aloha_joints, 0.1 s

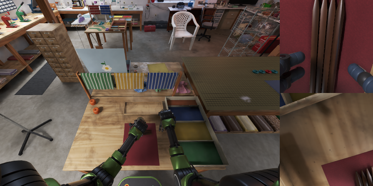R joints -7 4 91 -15 -58 -156, 556 -189 76, 0 1 -100, -97 23 0, 126, tips 0 -75 145, 12 72 147, -12 72 147. L joints -33 5 85 -25 -57 -140, 499 -4 47, 0 0 -100, 100 0 0, 58, tips 0 38 146, 12 -37 147, -12 -37 147. Torso joints 736. Base. Head 0 48. Camera 112 -1 941, 67 0 -74, 0 -100 0
[-0.576, 0.086, 1.488, -0.430, -1.000, -2.438, 0.46, 0.000, 0.038, 0.146, 0.012, -0.037, 0.147, -0.012, -0.037, 0.147, -0.116, 0.068, 1.593, -0.257, -1.005, -2.730, 1.00, 0.000, -0.075, 0.145, 0.012, 0.072, 0.147, -0.012, 0.072, 0.147, 0.736, 0.000, 0.000, 0.000, -0.001, 0.837]

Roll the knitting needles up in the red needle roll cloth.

[-0.572, 0.085, 1.490, -0.427, -0.999, -2.444, 0.38, 0.000, 0.029, 0.146, 0.012, -0.029, 0.147, -0.012, -0.028, 0.147, -0.120, 0.069, 1.593, -0.253, -1.006, -2.734, 0.96, 0.000, -0.066, 0.145, 0.012, 0.064, 0.146, -0.012, 0.064, 0.146, 0.736, 0.000, 0.000, 0.000, -0.004, 0.837]
